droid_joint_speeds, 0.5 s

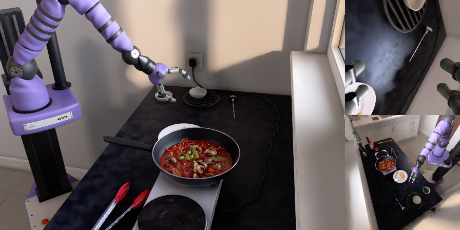R joints -58 33 1 112 -44 -16 20, 347 563 152, 20 71 -67, -3 69 72, 96, tips 18 -56 147, 18 56 146, -18 55 147, -18 -56 147. Torso joints 530. Camera 1500 -76 769, -77 40 -49, 48 87 -4

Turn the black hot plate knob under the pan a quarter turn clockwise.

[0.15, -0.01, -0.14, 0.40, 0.48, -0.70, -0.04, 0.24, 0.000, 0.000, 0.000, 0.000, 0.000, 0.000, 0.000, 0.000, 0.000, 0.000, 0.000, 0.000, 0.000]
